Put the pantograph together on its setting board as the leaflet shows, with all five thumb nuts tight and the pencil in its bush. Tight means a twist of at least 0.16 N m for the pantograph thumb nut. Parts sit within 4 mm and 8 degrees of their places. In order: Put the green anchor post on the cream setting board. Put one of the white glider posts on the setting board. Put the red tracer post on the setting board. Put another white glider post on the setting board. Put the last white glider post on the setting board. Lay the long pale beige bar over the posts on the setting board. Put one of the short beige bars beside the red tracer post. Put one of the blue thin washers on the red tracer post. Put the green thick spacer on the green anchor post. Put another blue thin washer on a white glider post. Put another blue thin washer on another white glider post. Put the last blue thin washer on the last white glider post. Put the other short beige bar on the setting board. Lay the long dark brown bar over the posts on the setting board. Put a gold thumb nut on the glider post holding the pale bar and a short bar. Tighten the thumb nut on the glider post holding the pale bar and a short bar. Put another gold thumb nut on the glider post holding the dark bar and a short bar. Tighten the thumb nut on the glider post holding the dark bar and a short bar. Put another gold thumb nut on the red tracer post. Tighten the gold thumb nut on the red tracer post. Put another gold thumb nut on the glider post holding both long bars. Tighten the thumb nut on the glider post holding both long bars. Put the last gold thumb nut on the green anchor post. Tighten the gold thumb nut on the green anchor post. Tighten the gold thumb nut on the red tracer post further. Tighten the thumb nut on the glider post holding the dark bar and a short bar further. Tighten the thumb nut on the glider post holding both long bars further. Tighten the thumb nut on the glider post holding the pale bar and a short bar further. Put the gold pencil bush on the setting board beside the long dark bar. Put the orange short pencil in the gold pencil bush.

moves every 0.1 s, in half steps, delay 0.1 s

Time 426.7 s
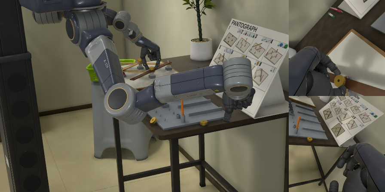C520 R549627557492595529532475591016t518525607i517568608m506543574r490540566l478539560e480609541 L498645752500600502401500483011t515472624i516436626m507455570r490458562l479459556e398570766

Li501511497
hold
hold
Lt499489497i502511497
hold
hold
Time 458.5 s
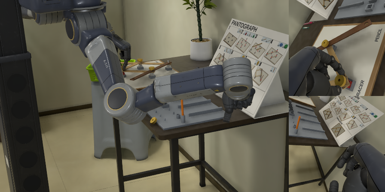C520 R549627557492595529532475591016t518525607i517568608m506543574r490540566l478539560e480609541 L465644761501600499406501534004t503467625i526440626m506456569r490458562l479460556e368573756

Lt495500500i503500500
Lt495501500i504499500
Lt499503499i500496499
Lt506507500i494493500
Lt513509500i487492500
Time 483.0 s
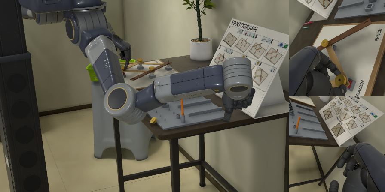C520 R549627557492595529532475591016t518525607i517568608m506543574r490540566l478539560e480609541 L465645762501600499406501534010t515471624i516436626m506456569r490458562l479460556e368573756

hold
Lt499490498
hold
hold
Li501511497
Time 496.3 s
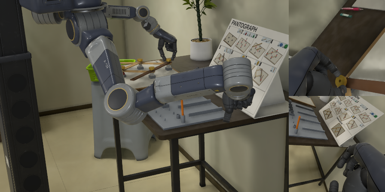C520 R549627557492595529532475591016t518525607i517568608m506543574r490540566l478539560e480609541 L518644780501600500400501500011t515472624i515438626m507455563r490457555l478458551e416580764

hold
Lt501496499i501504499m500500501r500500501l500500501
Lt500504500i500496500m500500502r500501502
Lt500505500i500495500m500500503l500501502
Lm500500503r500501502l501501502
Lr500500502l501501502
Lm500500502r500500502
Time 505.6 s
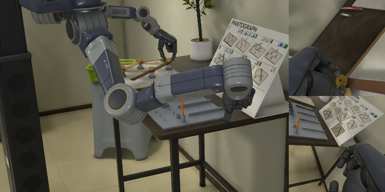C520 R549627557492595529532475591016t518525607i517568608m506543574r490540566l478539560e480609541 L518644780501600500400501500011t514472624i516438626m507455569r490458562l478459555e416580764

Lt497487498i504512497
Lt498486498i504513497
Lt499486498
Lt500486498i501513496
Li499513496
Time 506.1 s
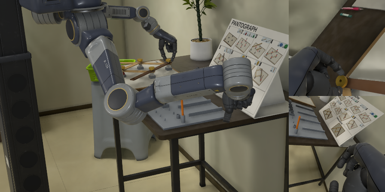C520 R549627557492595529532475591016t518525607i517568608m506543574r490540566l478539560e480609541 L518644780501600500400501500007t505469625i525441626m507455569r490458562l478459555e416580764

Lt497499500i504501500
Lt496502500i505498500
Lt498503500i503497500
Lt502505500i497494500
Lt509507500i490493500
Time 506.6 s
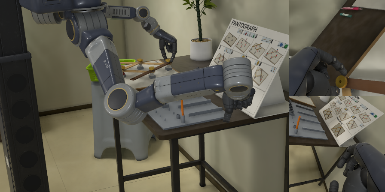C520 R549627557492595529532475591016t518525607i517568608m506543574r490540566l478539560e480609541 L518644780501600500400501500006t500469624i531441626m507455569r490458562l478459555e416580764

Lt514507500i486493500
Lt513503499i489497499
Lt508497499i494504499
Lt503490498i498510498
Lt501487498i500513498
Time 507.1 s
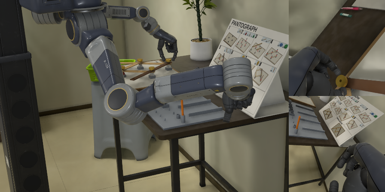C520 R549627557492595529532475591016t518525607i517568608m506543574r490540566l478539560e480609541 L518644780501600500400501500015t515475624i516435625m507455569r490458562l478459555e416580764

Lt499489498i502512497
Lt498489498
Lt498489498i504511497
Lt497488498i504511497
Lt497487498i505512497
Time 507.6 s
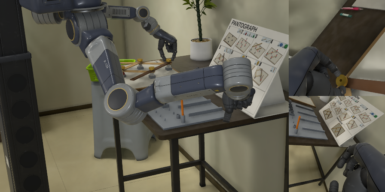C520 R549627557492595529532475591016t518525607i517568608m506543574r490540566l478539560e480609541 L518644780501600500400501500011t513472624i517438626m507455569r490458562l478459555e416580764

Lt497486498i504513497
Lt498486498i503513497
Lt500486498i501513497
Lt501487498i499513496
Lt497499500i502502499
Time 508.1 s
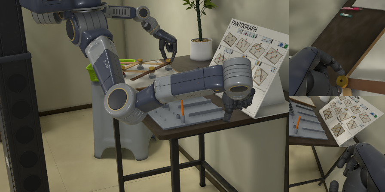C520 R549627557492595529532475591016t518525607i517568608m506543574r490540566l478539560e480609541 L518644780501600500400501500004t504467624i526441626m507455569r490458562l478459555e416580764

Lt496502500i504499499
Lt497503500
Lt501505500i500496500
Lt507508500i493493500
Lt513508500i488493500
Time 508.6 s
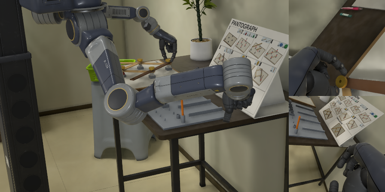C520 R549627557492595529532475591016t518525607i517568608m506543574r490540566l478539560e480609541 L518644780501600500400501500006t500469624i531441626m507455569r490458562l478459555e416580764

Lt513506500i487495500
Lt509500500i491501500
Lt505493499i497507499
Lt502487498i500512498
Lt499488498i502512498
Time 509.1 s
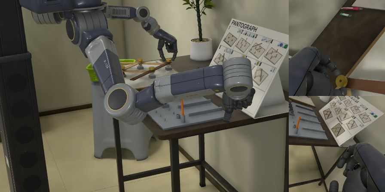C520 R549627557492595529532475591016t518525607i517568608m506543574r490540566l478539560e480609541 L518644780501600500400501500014t515474624i516436626m507455569r490458562l478459555e416580764

hold
Lt498489498i503511497
Lt498488497i504511496
Lt497488497i504512496
Lt497487497i504512496
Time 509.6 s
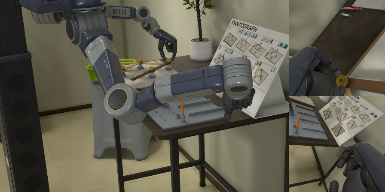C520 R549627557492595529532475591016t518525607i517568608m506543574r490540566l478539560e480609541 L518644780501600500400501500011t512472625i518438626m507455569r490458562l478459555e416580764

Lt497486498i503513497
Lt499485498i502513497
Lt500486499i500513497
Lt497497500i503503500
Lt496500500i503500500
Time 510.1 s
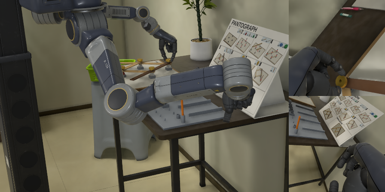C520 R549627557492595529532475591016t518525607i517568608m506543574r490540566l478539560e480609541 L518644780501600500400501500004t503468624i527442626m507455569r490458562l478459555e416580764

Lt496501499i504498499
Lt499503499i502497499
L498500500t504506500i496494500
Lt511508500i489493500
Lt514507500i486494500
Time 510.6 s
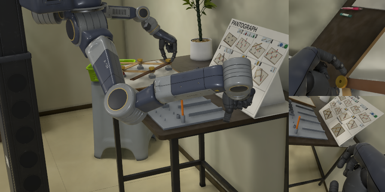C520 R549627557492595529532475591016t518525607i517568608m506543574r490540566l478539560e480609541 L518644780501600500400501500008t500470624i530439626m507455569r490458562l478459555e416580764

Lt512502500i490498500
Lt506496499i495505499
Lt503489498i499511498
Lt501487498i501513498
Lt499489498
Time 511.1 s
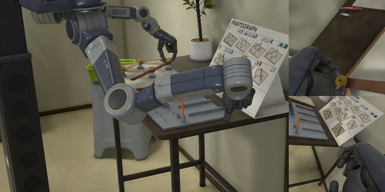C520 R549627557492595529532475591016t518525607i517568608m506543574r490540566l478539560e480609541 L518644780501600500400501500012t515473624i515437625m507455569r490458562l478459555e416580764

Lt498489498i503511497
Lt497489498i504511497
Lt497488498i505512496
Lt497487498
Lt497486498i503513497
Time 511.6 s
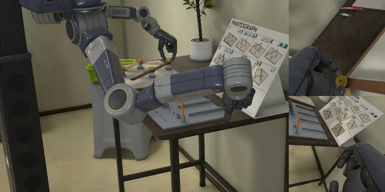C520 R549627557492595529532475591016t518525607i517568608m506543574r490540566l478539560e480609541 L518644780501600500400501500011t512472624i518438626m507455569r490458562l478459555e416580764

Lt498485498i502513497
Lt500485498i502513497
hold
Lt497498499i503501499
Lt496501500i504498500
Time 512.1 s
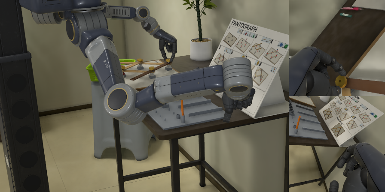C520 R549627557492595529532475591016t518525607i517568608m506543574r490540566l478539560e480609541 L518644780501600500400501500003t503467624i528443626m507455569r490458562l478459555e416580764

Lt497503500
Lt501505500i498495500
Lt508507500i491493500
Lt514507500i487493500
Lt513504500i488496500
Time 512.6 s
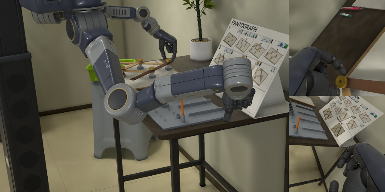C520 R549627557492595529532475591016t518525607i517568608m506543574r490540566l478539560e480609541 L518644780501600500400501500008t500470624i529439626m507455569r490458562l478459555e416580764

Lt509499499i493502499
Lt504492498i498509498
Lt502487498i501513498
Lt498488498i501512497
Li502511497
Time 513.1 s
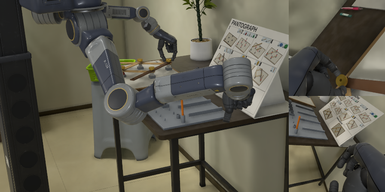C520 R549627557492595529532475591016t518525607i517568608m506543574r490540566l478539560e480609541 L518644780501600500400501500012t515473624i516438626m507455569r490458562l478459555e416580764

Li503511497
Lt498488498i504511497
Lt497487498i504512497
Lt497487498i504512497
Lt498486498i503513497
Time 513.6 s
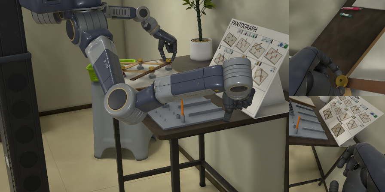C520 R549627557492595529532475591016t518525607i517568608m506543574r490540566l478539560e480609541 L518644780501600500400501500010t510471624i520439626m507455569r490458562l478459555e416580764

Lt500486498i502513496
Lt501486498i500513496
Lt497497500i502503500
Lt496501500i503500500
Lt496503500i504498500
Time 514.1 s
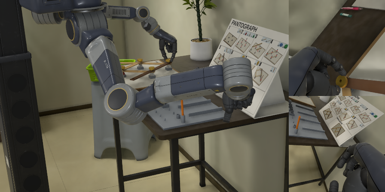C520 R549627557492595529532475591016t518525607i517568608m506543574r490540566l478539560e480609541 L518644780501600500400501500003t502466624i528443626m507455569r490458562l478459555e416580764

Lt500504500i501496499
Lt506507500i495493500
Lt512508500i488493500
Lt514506500i486494500
Lt510501499i490500499
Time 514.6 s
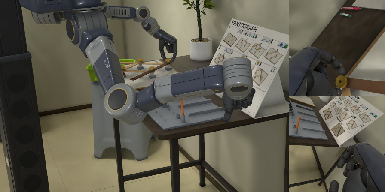C520 R549627557492595529532475591016t518525607i517568608m506543574r490540566l478539560e480609541 L518644780501600500400501500013t505473624i525436626m507455569r490458562l478459555e416580764

Lt506494499i496506499
Lt502488498i500512498
Lt501488498i501512498
Lt498489498i502511497
Li503511497
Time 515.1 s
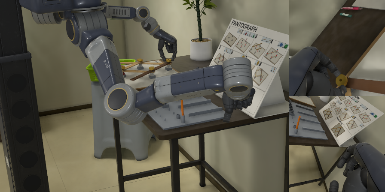C520 R549627557492595529532475591016t518525607i517568608m506543574r490540566l478539560e480609541 L518644780501600500400501500011t515472624i515438626m507455569r490458562l478459555e416580764

Lt497489498i504511497
Lt497488498i504511497
Lt497487498i504512497
Lt498486498i504513497
Lt499486498i503513497
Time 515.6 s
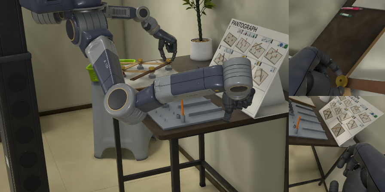C520 R549627557492595529532475591016t518525607i517568608m506543574r490540566l478539560e480609541 L518644780501600500400501500009t509471624i521439626m507455569r490458562l478459555e416580764

Lt500486498i501513496
Li499513496
Lt496499500i503501500
Lt495502500i504499500
Lt497504500i502497500
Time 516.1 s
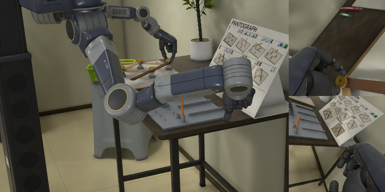C520 R549627557492595529532475591016t518525607i517568608m506543574r490540566l478539560e480609541 L518644780501600500400501500003t502467624i528443626m507455569r490458562l478459555e416580764

Lt503506500i497494500
Lt510508500i490492500
Lt515507500i487493500
Lt512503499i489497499
Lt507497499i494504499
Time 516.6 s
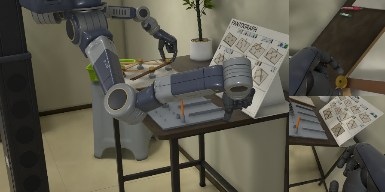C520 R549627557492595529532475591016t518525607i517568608m506543574r490540566l478539560e480609541 L518644780501600500400501500013t505474625i524436626m507455569r490458562l478459555e416580764

Lt503490498i498510498
Lt502487498i501513498
Lt499489498
Lt498489498i502511497
Lt497489498i503511497
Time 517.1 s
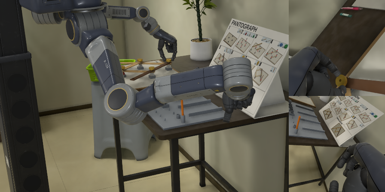C520 R549627557492595529532475591016t518525607i517568608m506543574r490540566l478539560e480609541 L518644780501600500400501500011t515472624i515438626m507455569r490458562l478459555e416580764

Lt497488498i504512497
Lt497487498i505512497
Lt498486498i505513497
Lt498486498
Lt500486498i501513496
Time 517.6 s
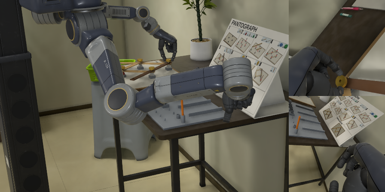C520 R549627557492595529532475591016t518525607i517568608m506543574r490540566l478539560e480609541 L518644780501600500400501500009t508471624i522439626m507455569r490458562l478459555e416580764

Lt501486498i499513496
Lt497497500i503502500
Lt496501500i505499500
Lt497502500
Lt501505500i500496500
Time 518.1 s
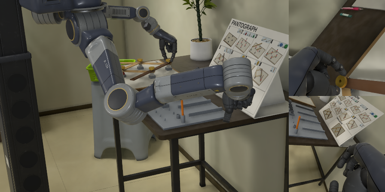C520 R549627557492595529532475591016t518525607i517568608m506543574r490540566l478539560e480609541 L518644780501600500400501500004t501467624i529442626m507455569r490458562l478459555e416580764

L498500500t507507500i493493500
Lt513508500i487493500
Lt514506500i487495500
Lt509500499i491501499
Lt505492498i497507498
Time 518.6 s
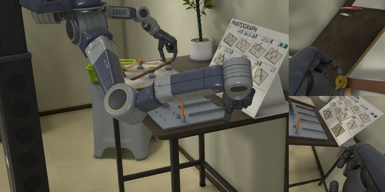C520 R549627557492595529532475591016t518525607i517568608m506543574r490540566l478539560e480609541 L518644780501600500400501500015t509475625i521435626m507455569r490458562l478459555e416580764

Lt502487498i500512498
Lt499488498i502512498
Lt498489498
Lt497489498i503512497
Li503512496
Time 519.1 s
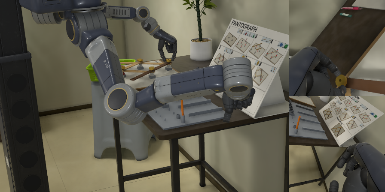C520 R549627557492595529532475591016t518525607i517568608m506543574r490540566l478539560e480609541 L518644780501600500400501500011t515472624i516437626m507455569r490458562l478459555e416580764

Lt497488497i504512496
Lt497487497i504512496
Lt498485498i504512497
Lt499485498i502513497
Li501513497
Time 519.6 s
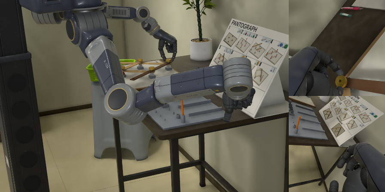C520 R549627557492595529532475591016t518525607i517568608m506543574r490540566l478539560e480609541 L518644780501600500400501500008t507471624i523440626m507455569r490458562l478459555e416580764

Lt497496500i503503500
Lt496499500i503500499
Lt496501500i504498499
Lt498503500i501497500
Lt504506500i496494500
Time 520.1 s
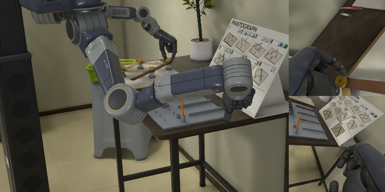C520 R549627557492595529532475591016t518525607i517568608m506543574r490540566l478539560e480609541 L518644780501600500400501500004t500468624i529442626m507455569r490458562l478459555e416580764

Lt511508500i489493500
Lt515507500i487494500
Lt512502500i490498500
Lt506496499i495505499
Lt503489498i499511498
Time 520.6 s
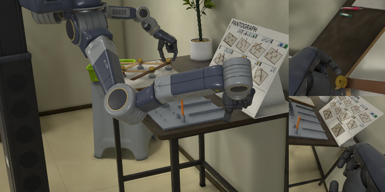C520 R549627557492595529532475591016t518525607i517568608m506543574r490540566l478539560e480609541 L518644780501600500400501500017t513476624i517434626m507455569r490458562l478459555e416580764

Lt501487498i501513498
Lt499489498
Lt498489498i503511497
Lt497489497
Lt497488497i504512496
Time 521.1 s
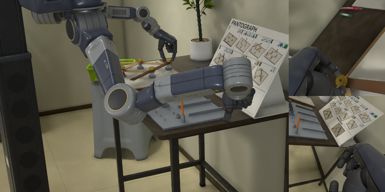C520 R549627557492595529532475591016t518525607i517568608m506543574r490540566l478539560e480609541 L518644780501600500400501500011t514473624i516438626m507455569r490458562l478459555e416580764

Lt497487497i504512496
Lt497486498i504512497
Lt498485498i503513497
Li501513497
Lt501486498
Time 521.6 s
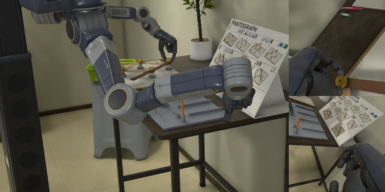C520 R549627557492595529532475591016t518525607i517568608m506543574r490540566l478539560e480609541 L518644780501600500400501500007t506470624i524441626m507455569r490458562l478459555e416580764

Lt497498500i503501499
Lt495501500i504499499
Lt497502500i504498500
Lt502505500i499495500
Lt509507500i492493500
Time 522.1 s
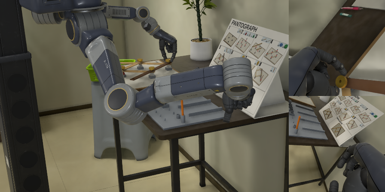C520 R549627557492595529532475591016t518525607i517568608m506543574r490540566l478539560e480609541 L518644780501600500400501500005t499468624i530442626m507455569r490458562l478459555e416580764

Lt514508500i487493500
Lt513504500i488496500
Lt508499499i492502499
Lt504491499i498509499
Lt501487498i500513498
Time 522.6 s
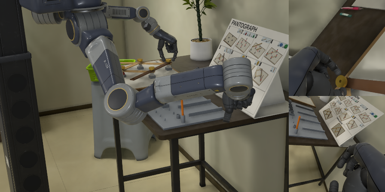C520 R549627557492595529532475591016t518525607i517568608m506543574r490540566l478539560e480609541 L518644780501600500400501500016t513476624i517434626m507455569r490458562l478459555e416580764

Lt499488498i502512498
Lt498489498
Li503511497
Lt497488497i503512496
Lt497487497i504512496
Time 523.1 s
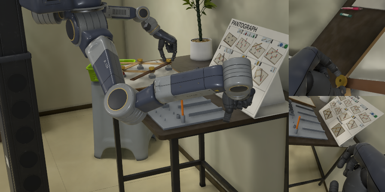C520 R549627557492595529532475591016t518525607i517568608m506543574r490540566l478539560e480609541 L518644780501600500400501500011t513472624i517438626m507455569r490458562l478459555e416580764

Lt497486497i505512496
Lt498486498i504513497
Lt499485498i502513497
Li500513497
Lt497497500i502503500
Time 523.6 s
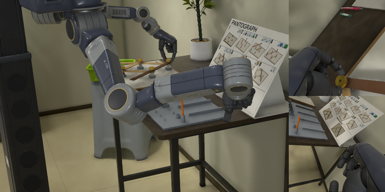C520 R549627557492595529532475591016t518525607i517568608m506543574r490540566l478539560e480609541 L518644780501600500400501500006t505469624i526441626m507455569r490458562l478459555e416580764

Lt496500500i503500500
Lt496502500i503498499
Lt500504500i501496499
Lt506507500i495493500
Lt512508500i489492500
